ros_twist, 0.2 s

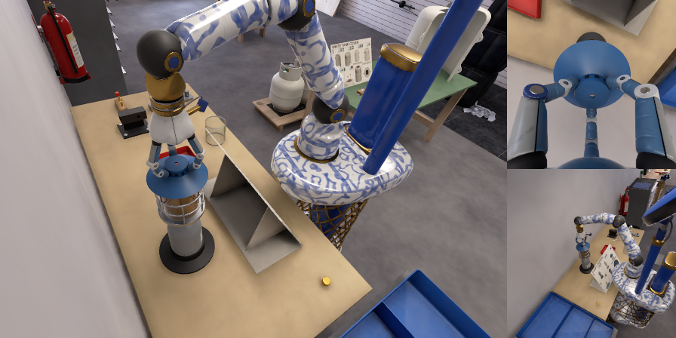R 557 99 386, 0 0 -100, 0 100 0, 49, tips 0 -31 146, 28 16 146, -29 17 146. Base. Camera 616 558 839, -35 -61 -71, -91 40 10

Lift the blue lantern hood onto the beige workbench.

twist: {linear: {x: 0.005, y: 0.000, z: 0.027}, angular: {x: 0.00, y: 0.00, z: 0.00}}
gripper: {position: 0.034}
thumb: {thumb_x: 0.000, thumb_y: 0.000, thumb_z: 0.000}
index: {index_x: 0.000, index_y: 0.000, index_z: 0.000}
middle: {middle_x: 0.000, middle_y: 0.000, middle_z: 0.000}
cmd_vel: {linear: {x: 0.000, y: 0.000}, angular: {z: 0.00}}
